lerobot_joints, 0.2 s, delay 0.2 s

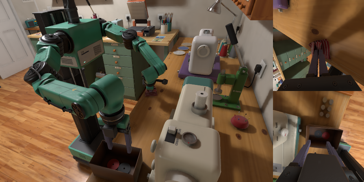R joints 71 55 -52 47 -113 98 -111, 514 -427 898, 0 0 -100, -99 -14 0, 56. L joints 81 -8 -114 34 -96 103 59, 453 78 796, -18 59 -79, 23 -75 -62, 3. Torso joints 714. Camera 715 -684 1330, -36 75 -56, 92 39 -7
{"right_j1.pos": 70.9, "right_j2.pos": 55.1, "right_j3.pos": -51.9, "right_j4.pos": 46.9, "right_j5.pos": -113.2, "right_j6.pos": 98.2, "right_j7.pos": -111.4, "right_grip.pos": 70, "left_j1.pos": 80.9, "left_j2.pos": -8.0, "left_j3.pos": -113.6, "left_j4.pos": 33.6, "left_j5.pos": -95.9, "left_j6.pos": 102.8, "left_j7.pos": 59.2, "left_grip.pos": 4, "t1.pos": 713.7}

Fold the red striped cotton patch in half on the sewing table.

{"right_j1.pos": 70.9, "right_j2.pos": 55.1, "right_j3.pos": -51.9, "right_j4.pos": 46.9, "right_j5.pos": -113.2, "right_j6.pos": 98.2, "right_j7.pos": -111.4, "right_grip.pos": 70, "left_j1.pos": 79.2, "left_j2.pos": -8.4, "left_j3.pos": -113.7, "left_j4.pos": 30.8, "left_j5.pos": -95.9, "left_j6.pos": 101.9, "left_j7.pos": 59.2, "left_grip.pos": 12, "t1.pos": 713.7}
